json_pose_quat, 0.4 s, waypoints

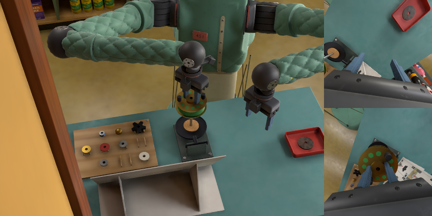R 623 -26 211, 0 0 -100, 50 86 0, 37. L 689 213 203, 0 0 -100, 61 79 0, 75. Camera 1808 104 1514, -65 -13 -75, -16 99 -4
{"right": {"position": [0.623, -0.026, 0.211], "rotation": [0.002, -0.261, -0.965, 0.001], "gripper": 0.037}, "left": {"position": [0.689, 0.213, 0.203], "rotation": [0.001, 0.325, 0.946, -0.001], "gripper": 0.075}}

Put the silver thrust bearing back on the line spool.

{"right": {"position": [0.624, -0.026, 0.201], "gripper": 0.027}}
